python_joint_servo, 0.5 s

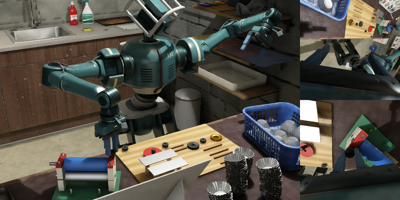R joints 114 61 -114 93 -79 88 5, 475 -365 149, 0 0 -100, 41 -91 0, 25. L joints 53 113 -29 100 148 -104 11, 264 419 346, 10 -61 -79, -2 -79 61, 110. Torso joints 380. Base. Camera 1522 -715 851, -82 39 -42, 43 90 0
right.servo_j([1.998, 1.072, -1.982, 1.623, -1.374, 1.531, 0.079])
right.gripper.move(0.025)
left.servo_j([0.927, 1.972, -0.502, 1.738, 2.590, -1.808, 0.200])
left.gripper.move(0.110)
torso.move(0.380)
base.move(0.000, 0.000, 0.000)

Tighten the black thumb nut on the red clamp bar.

right.servo_j([2.038, 1.061, -2.038, 1.625, -1.352, 1.510, 1.212])
right.gripper.move(0.000)
left.servo_j([0.927, 1.972, -0.501, 1.737, 2.590, -1.810, 0.200])
